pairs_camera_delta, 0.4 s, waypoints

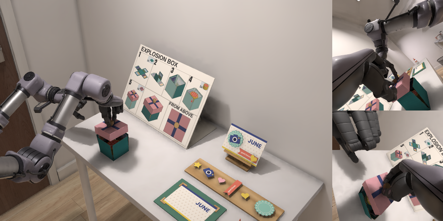R -214 42 1381, 5 87 49, 16 -49 86, 13, tips 15 33 124, 22 60 125, 5 61 125, -12 43 56, -28 40 51. L -304 9 1374, 77 63 10, -47 45 76, 18, tips 15 -6 120, 21 -35 72, 5 -44 74, -11 -40 66, -27 -38 60. Base. Camera 974, -1 -81 -59

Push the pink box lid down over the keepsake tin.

R: position x=+6 y=+13 z=-15 rotation rx=-0.9 ry=+0.3 rz=-0.3 grip=-13 thumb thumb_x=+3 thumb_y=+25 thumb_z=-11 index index_x=-1 index_y=-13 index_z=-5 middle middle_x=+0 middle_y=-14 middle_z=-6 ring ring_x=+0 ring_y=+0 ring_z=+0 little little_x=+0 little_y=+0 little_z=+0 | L: position x=+0 y=+0 z=+0 grip=-1 thumb thumb_x=+0 thumb_y=+0 thumb_z=+0 index index_x=+0 index_y=+0 index_z=+1 middle middle_x=+0 middle_y=+0 middle_z=+0 ring ring_x=+0 ring_y=+0 ring_z=+0 little little_x=+0 little_y=+0 little_z=-1 | base forward=+0 left=+0 turn_left=+0.0
